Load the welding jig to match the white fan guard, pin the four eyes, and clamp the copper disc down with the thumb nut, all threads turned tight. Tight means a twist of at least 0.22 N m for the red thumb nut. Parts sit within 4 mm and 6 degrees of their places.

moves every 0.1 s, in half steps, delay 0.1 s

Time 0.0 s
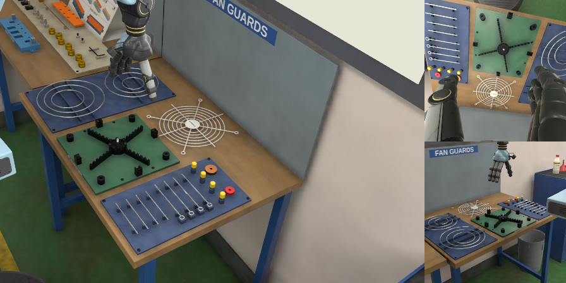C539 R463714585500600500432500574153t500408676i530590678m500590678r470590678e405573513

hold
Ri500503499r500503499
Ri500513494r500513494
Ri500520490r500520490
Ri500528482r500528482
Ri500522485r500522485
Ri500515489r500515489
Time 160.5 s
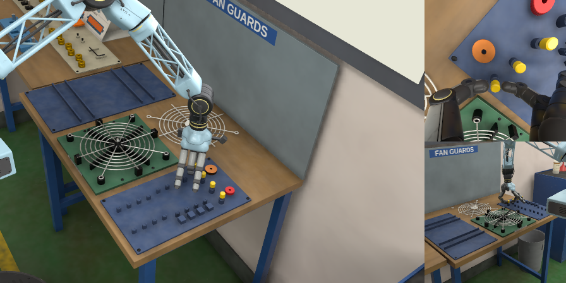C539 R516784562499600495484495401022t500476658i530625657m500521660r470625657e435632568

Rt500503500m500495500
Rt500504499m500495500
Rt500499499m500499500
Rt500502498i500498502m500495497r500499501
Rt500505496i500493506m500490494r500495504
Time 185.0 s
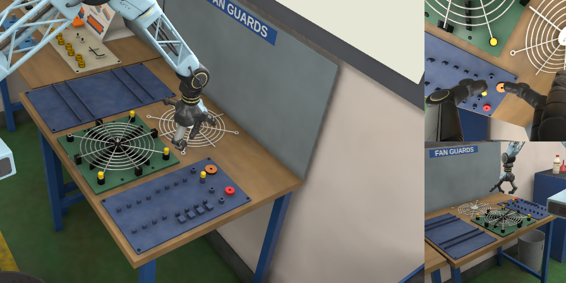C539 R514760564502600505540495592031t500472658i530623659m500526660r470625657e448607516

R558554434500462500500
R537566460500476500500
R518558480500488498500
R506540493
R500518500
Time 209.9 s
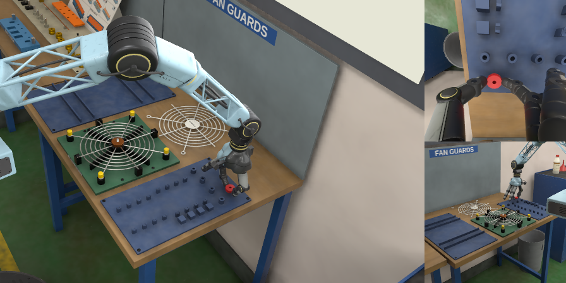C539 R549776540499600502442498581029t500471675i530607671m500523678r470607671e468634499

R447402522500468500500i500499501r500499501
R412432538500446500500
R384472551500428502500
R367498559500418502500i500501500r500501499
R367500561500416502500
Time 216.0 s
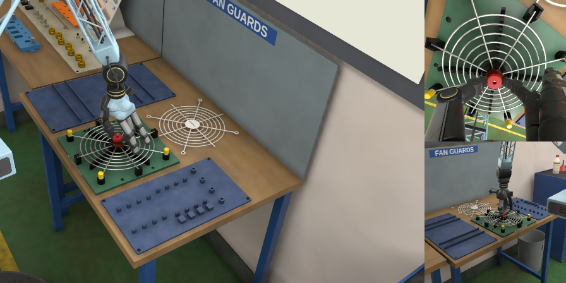C539 R447773585502600499578498437029t500472675i530607671m500523678r470595676e394601572

R498504500500610498500
R498504500500608498500e446532548
R498504501500606500500
R500504502500604500500
R500504502500600500500
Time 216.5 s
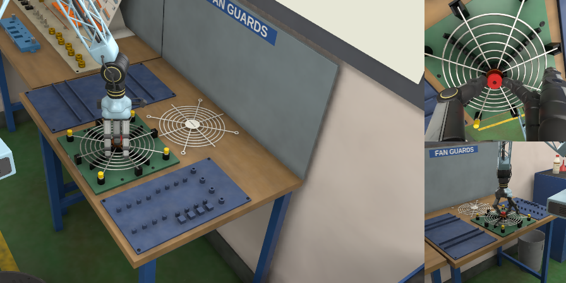C539 R447773584500600498486498401029t500472675i530607671m500523678r470595676e382608583

R498504501500598500500
R498504501500598500500
R498504501500600500500
R498504501500598500500e465536532
R498504501500596500500
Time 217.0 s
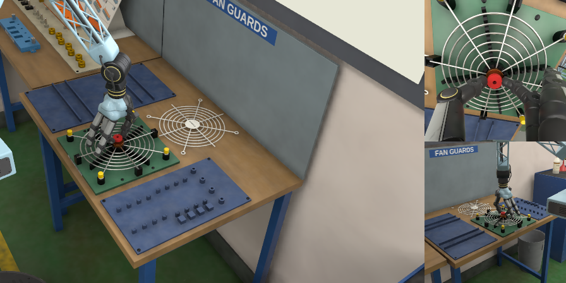C539 R447773584499600498416498446029t500472675i530607671m500523678r470595676e373615591

R498504501500590500500
R498504501500558500500
R498504501500524500500
hold
hold
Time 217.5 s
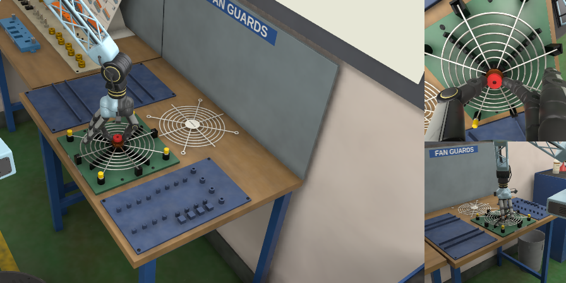C539 R446773584499600499401499486029t500472675i530607671m500523678r470595676e369619594

R498504501500498502500t500508497m500488496
R498504501500496502500t500503499m500496499
R500504500500494500500t500499500i500501500m500501500
R500504500500490500500
R500504500500486500500t500499500m500501500
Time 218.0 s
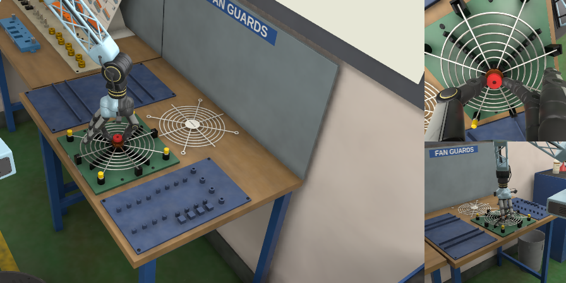C539 R446773584498600498402498482031t500470675i530606671m500524678r470595676e370619593

R500502500500478500500t500499500i500501500m500501500
R500500500500458500500t500497500i500498501m500503500e508490492
R500500500500438500500t500494500i500505497m500508500r500510495
R500500500500420502500i500511492r500519489
R500500500500408502500i500513491m500505500r500520488e528478480
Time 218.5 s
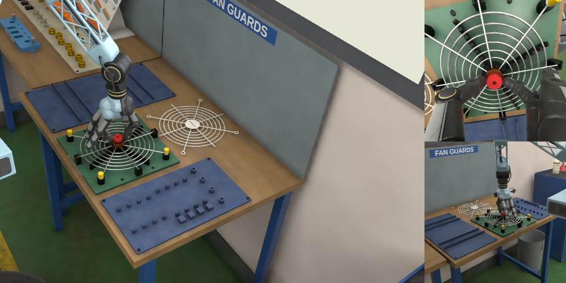C539 R446774585499600498414498450040t500466675i530605672m500529678r470599674e373616591

R502502500500402502500t500499500i500515488r500519488
R500502502500400502500t500501500
R502502500500398502500i500505496r500509493
R500502498500398502500i500505496
R500500500500398500500i500505496e533474469
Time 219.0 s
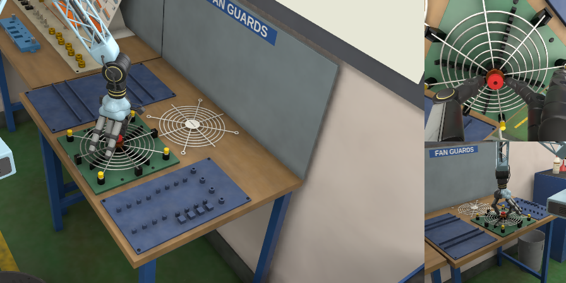C539 R447774585500600496493496400044t500465675i530621661m500532678r470623658e382609584

R500500500500396500500
R500498500500394500500r500501499
R500500498500392500500
R500500498500390500500
R500500500500386500500
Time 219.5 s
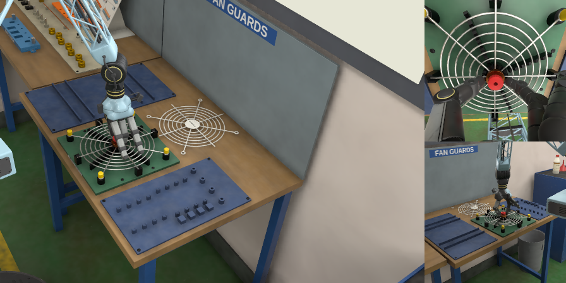C539 R447774585503600497570496429044t500465675i530624657m500532678r470624657e393602574

R500498500500384502500
R500500500500382502500
R500500498502382500500
R499500498502382500500
R500498498500384502500
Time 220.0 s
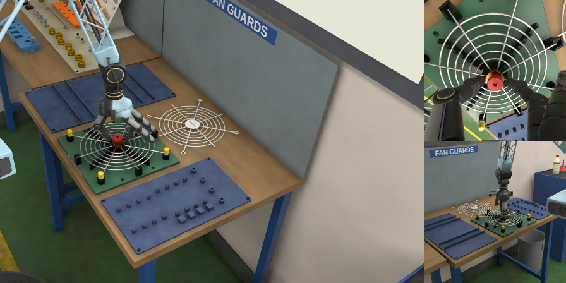C539 R447774585504600501594496535044t500465675i530624657m500532678r470625657e407598561

R500498500500384502500
R500500502500384502500
R500500498502382500500
R500500498502382500500
R500502498500382502500
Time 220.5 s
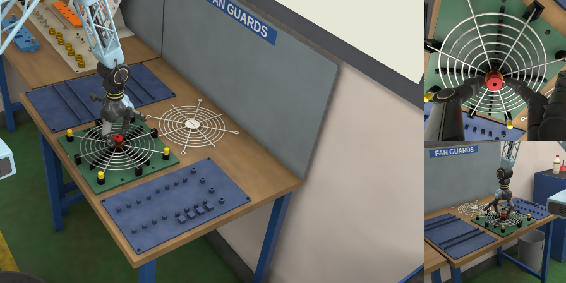C539 R447774585501600504517496598044t500465675i530624657m500532678r470625657e419597549

R500502500500384502500
R500500500500384502500
R500500498501384502500
R500500498502382500500
R500502500502382500500e543516459
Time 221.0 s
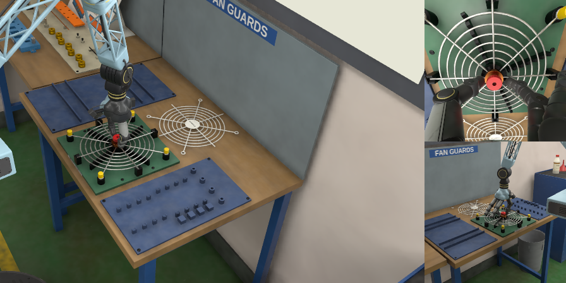C539 R447774585497600503431496572044t500465675i530624657m500532678r470625657e432600538

R498500500500382500500
R500500500500384502500
R500500498500386502500
R500500498500388502500
R498500501500388500500
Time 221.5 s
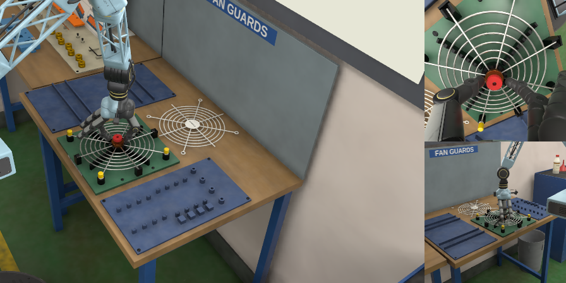C539 R447774585496600499403496477044t500465675i530624657m500532678r470625657e442605527

R500500502502390500500
R500502500502392500500
R500502498500394500500
R498500500500406500500
R500500500500444500500
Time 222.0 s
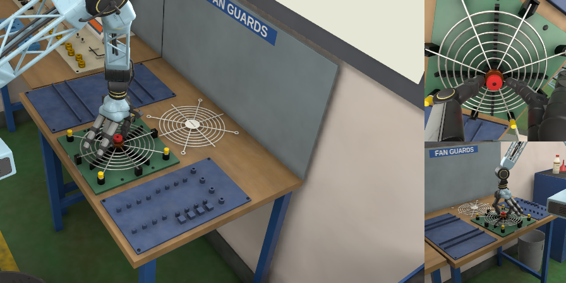C539 R447774585499600496464496407044t500465675i530624657m500532678r470625657e450611520

R500500500
hold
hold
R500498498500504500500m500499500
R500496498500506500500t500503500m500496500
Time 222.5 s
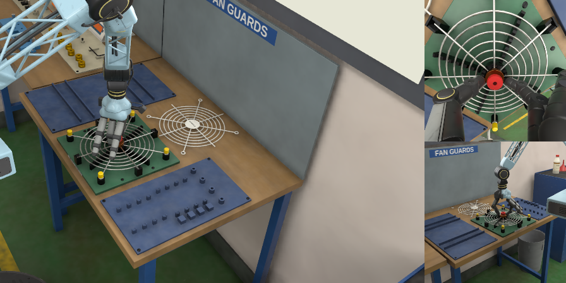C539 R447774585499600496479496402044t500465675i530624657m500532678r470625657e451611519

R500494500500508500500t500504500m500495500
R500494500500510500500m500495500
R500498500500518500500t500504501m500495500
R500500500500528500500t500504501m500495500
R500500500500544500500t500504500m500495500
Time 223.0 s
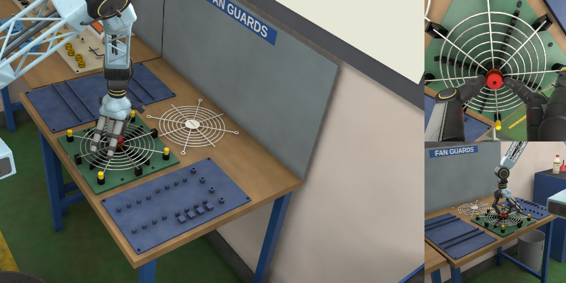C539 R447773585499600496468496405034t500469676i530624657m500526678r470625657e450610520

R500500500500562500500t500500499m500495500
R500500500500584500500t500503499m500496499r500499501
R500500500500598500500t500507498i500496503m500491497r500494505
R500498500500606500500t500511497i500493506m500486495r500493506
R500498500500610500500t500511497i500493506m500486495r500493506
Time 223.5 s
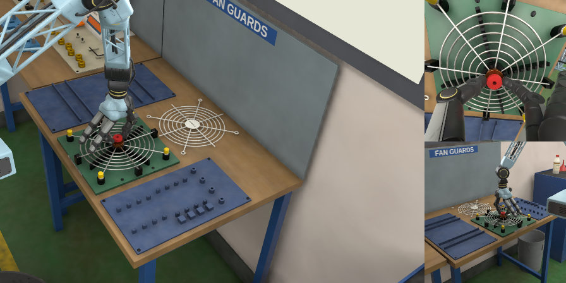C539 R447773585497600498416496446030t500471676i530622659m500524678r470622659e443605526

R500498500500614500500t500511497i500492506m500485495r500492506
R500498500500616500500i500492506r500492506
R500498500498618500500i500492506r500492506
R500498500498618500500i500492505r500492505
R500498500500618500500i500492505r500492505
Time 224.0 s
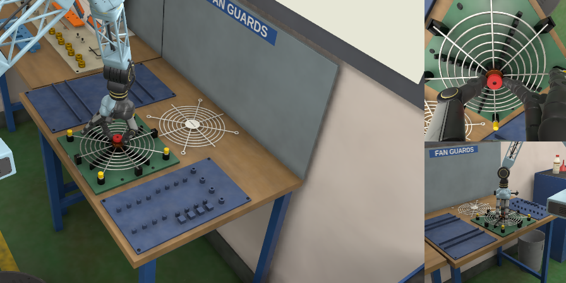C539 R447774585496600502410496543029t500471676i530611668m500523678r470611668e433600536

R500498500500616498500i500493504r500493504
R500498500500616500500i500493504r500493504
R500498500498618500500
R500498500498618500500i500495503r500495502
R498498500498618500500
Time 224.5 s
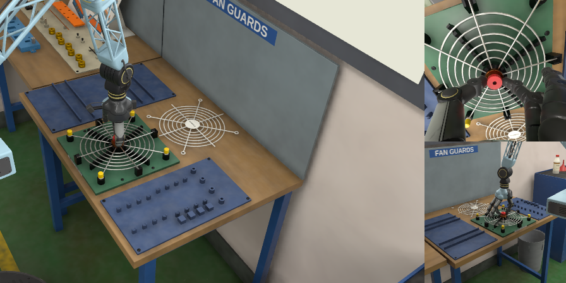C539 R447774585499600504492496600029t500472676i530601674m500524678r470601674e422597547

R500498500500616500500i500497501r500497501
R500498500500616498500i500499500r500496502
R500498500499616498500
R498498500498618500500i500497501
R500498500500618500500
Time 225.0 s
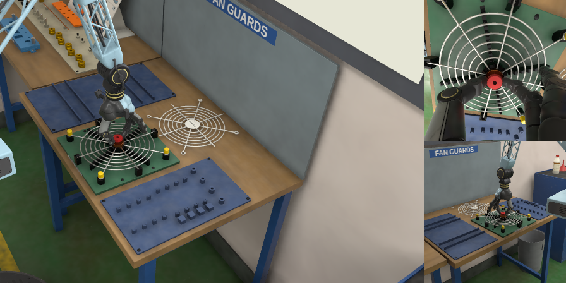C539 R447774585503600502582496557029t500472676i530598675m500524678r470595676e410597558

R500498500500618500500
R498498500498616500500e436514558
R498498501498616500500
R498498501500616500500
R500498500500614500500
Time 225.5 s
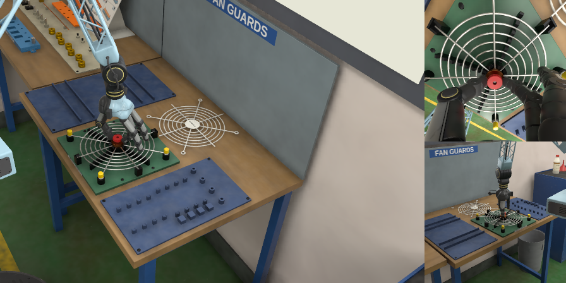C539 R447774585503600498591496458029t500472676i530595676m500524678r470594677e396601571

R500498500500610500500
R500498502498608500500
R500498502498606500500
R500498502498604500500e447534544
R498498501500602500500
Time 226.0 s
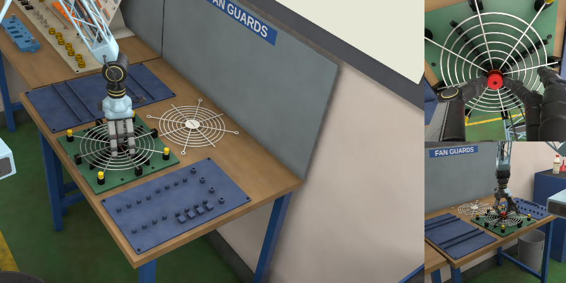C539 R447774585500600496517496401029t500472676i530595676m500524679r470594677e383608583

R498498500500602500500
R500498500500602500500
R500498500500600500500e465532532
R498498501500598500500
R498500501500598500500
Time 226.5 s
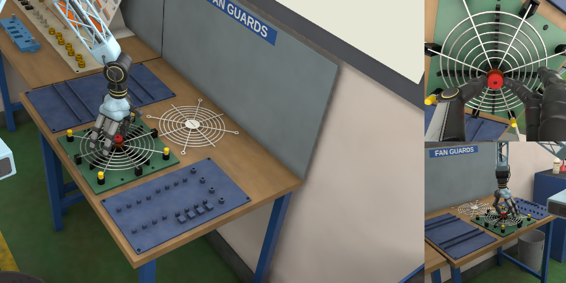C539 R447774585497600497433496426029t500473676i530595676m500525679r470594677e375616591

R500498500500598500500t500508497m500483493
R500498502500592500500
R500498502500560500500
hold
hold
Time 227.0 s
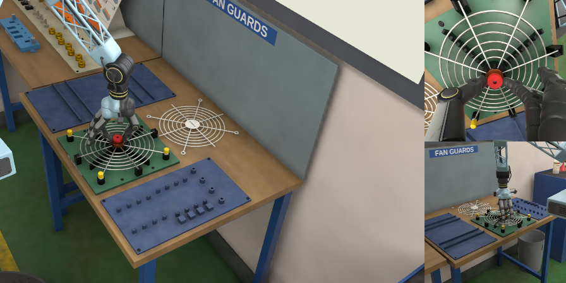C539 R447774585496600499401496487029t500472676i530595676m500524678r470594677e371620594

hold
R500498502500496500500t500505499m500492498
R500498500500494500500t500500501m500499500
R500498500500492500500t500499500m500501500
R500498500500490502500e500500500
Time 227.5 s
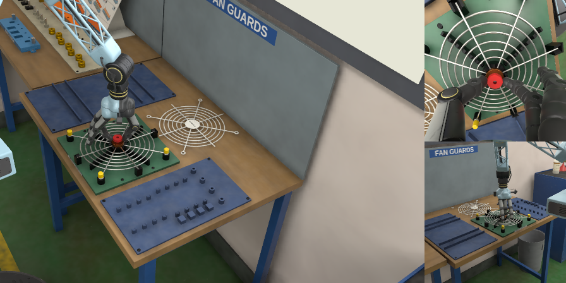C539 R447774585497600499401497484032t500471676i530595676m500526679r470594677e371619594

R498500500500484502500t500499499m500500499
R499500498500476500500t500498500m500501500
R500500498500458500500t500495500i500502499m500505500r500502499
R500500498500438500500t500494500i500515492m500507500r500516491
R500500498500420500500t500496500i500520489r500517491e516482486
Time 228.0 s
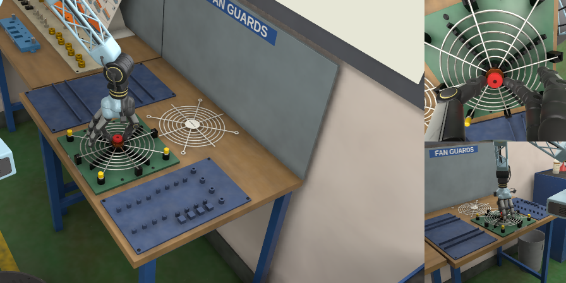C539 R447774585496600498410496456039t500467676i530598675m500530678r470598675e373618592

R499500498500408500500i500520488m500503500r500517490
R499500498500402500500i500516489r500516489
R500500500500398500500i500511491r500513490
R502498500500398500500r500510492
R500500500500398500500
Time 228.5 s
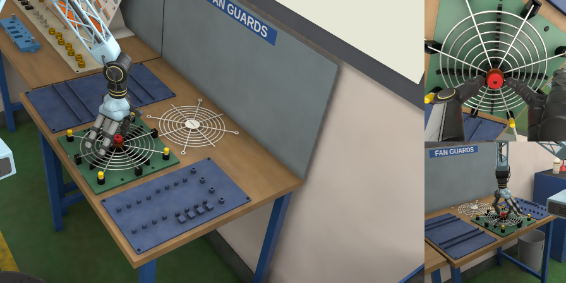C539 R447774585498600496466496406044t500466676i530622660m500533678r470621660e380611586

R500500500500398500500i500502498e533472469
R500500498500396500500
R500498500500394500500r500501499
R500498500500392500500
R500498500500390500500
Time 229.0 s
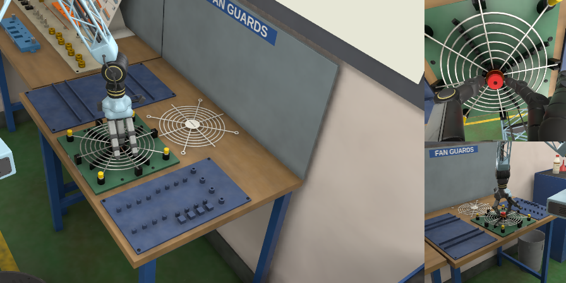C539 R447774585502600496555496417044t500466676i530624657m500533678r470624658e389604577

R500500498502386500500
R500500498501384502500
R500500498500382502500r500502498
R500500500500382500500
R498500500500382500500
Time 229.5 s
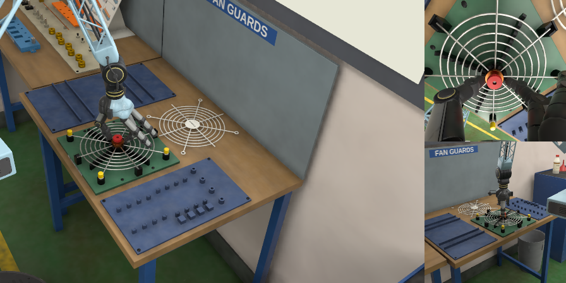C539 R447774585504600500600496504044t500466676i530624657m500533678r470623658e404598564

R500498498502384500500
R500498500501384502500
R500500500500384502500
R500500500500382502500
R500500500500382502500
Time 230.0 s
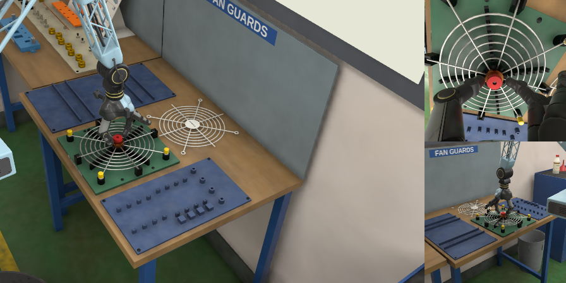C539 R447774585502600503547496588044t500466676i530624657m500533678r470623659e416597552

R500500498502384500500
R500500498502384500500
R500500498500382502500e546510458
R500500500500382502500
R500502500500384502500
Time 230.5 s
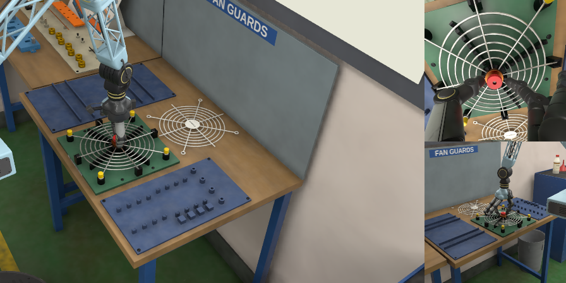C539 R447774585498600503447496585044t500466676i530624657m500533678r470623659e428598541

R500500498502384500500
R500500498502382500500
R500500500500382500500
R500500500500384500500
R500500500500388502500
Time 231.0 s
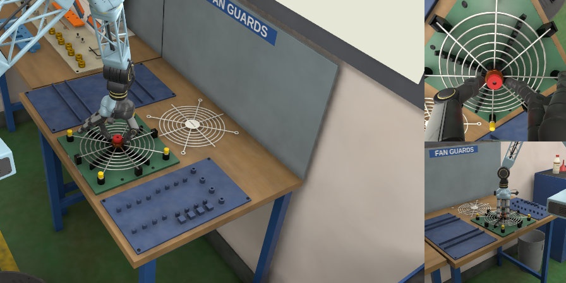C539 R447773585497600500400497496044t500466676i530624657m500533678r470623659e440603529

R498502500500388502500
R500502500500388500500
R498502500502390500500
R500500500500392502500
R500500498500408502500
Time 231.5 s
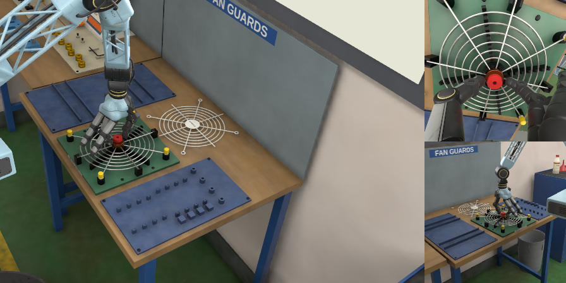C539 R447774585498600497448496415044t500466676i530624657m500533678r470623659e449610520

R500500500500448500500
R498500500
hold
R500500500500500500500
hold
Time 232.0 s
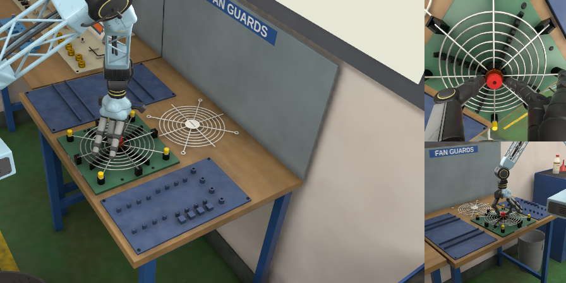C539 R447774585499600496479496402044t500466676i530624657m500533678r470623659e451611519

hold
R500498500500504500500t500501500m500498500r500502498
R500498500500506500500t500505500m500495500
R500500502500508500500m500494500
R500500502500512500500t500505500m500494500
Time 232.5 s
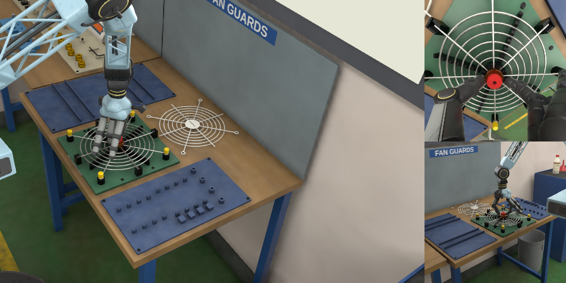C539 R447773585499600496477496403040t500467676i530624657m500530678r470622659e450611519

R500500500500518500500t500505500m500494500
R500498498500526500500t500505500m500494500
R500500500500544500500t500501500m500499500
R500500500500564500500t500504499i500498502m500494498r500502498
R500500500500586500500t500508497i500493506m500489496r500498502
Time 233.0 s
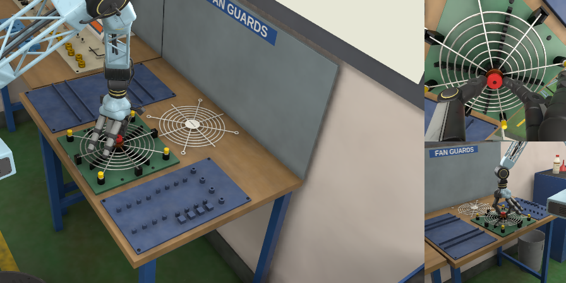C539 R447774585498600496452496412031t500471676i530624657m500525679r470622660e448609522

R500500500500602500500t500510496m500484494r500494505
R500500500500610500500t500510497i500492506m500486495r500492507
R500498500498612500500t500510497i500492506m500485495r500491506
R500498500498614500500i500492506r500493505
R500498500500616500500i500492505r500493504
